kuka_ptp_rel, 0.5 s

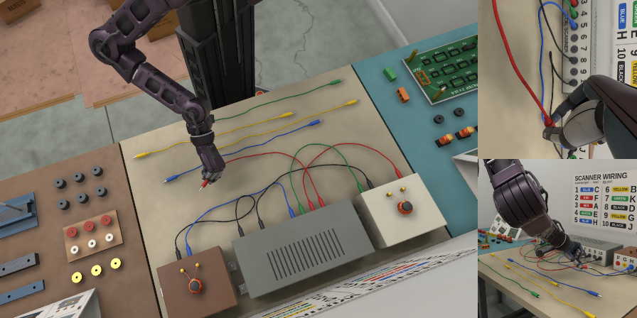R joints -47 36 8 120 -22 -45 23, 250 -399 61, 6 -61 -79, 100 10 0, 1, tips 12 30 105, 13 50 105, 6 37 56, -9 35 50, -18 34 45. Torso joints 792. Base. Camera 544 -514 965, -28 23 -93, 72 69 -5

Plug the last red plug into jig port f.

PTP_REL {A1 -4.19, A2 10.66, A3 2.64, A4 -7.51, A5 3.85, A6 18.28, A7 -0.51}
GRIP(0.5)
